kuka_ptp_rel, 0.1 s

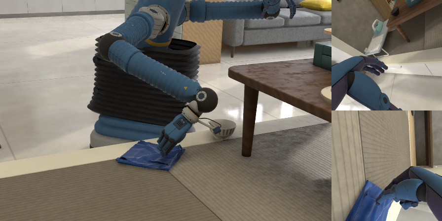R joints 95 88 -78 69 59 -104 79, 478 -1009 53, -47 22 -85, -34 -94 -5, 0, tips 16 34 144, 15 46 143, 6 37 75, -9 34 62. L joints 121 21 -58 114 62 -116 76, 703 -28 426, 0 0 -100, -100 0 0, 116, tips 15 27 139, 23 -111 142, 6 -111 142, -10 -112 137. Torso joints 9. Camera 993 -2520 749, -31 90 -32, 94 33 2

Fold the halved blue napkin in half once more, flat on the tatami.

R: PTP_REL {A1 -0.08, A2 -0.50, A3 -0.06, A4 -0.73, A5 -0.27, A6 -0.36, A7 -0.55}
R: SET_thumb({thumb_x 0.1, thumb_y -7.1, thumb_z 0.7})
R: SET_index({index_x 0.1, index_y 7.8, index_z 1.0})
R: SET_middle({middle_x 0.0, middle_y 0.1, middle_z 3.4})
R: SET_ring({ring_x 0.0, ring_y -0.5, ring_z 2.8})
